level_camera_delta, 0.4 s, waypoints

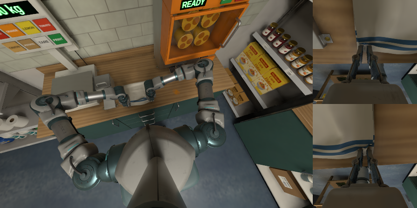R -42 793 342, 0 100 0, 98 0 21, 11. L -227 794 296, 0 100 0, 98 0 22, 11. Base. Head -16 69. Camera 811, 0 93 36, 100 0 0

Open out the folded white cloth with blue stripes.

R507501501500500500520 L491500498500500500521 B500500500
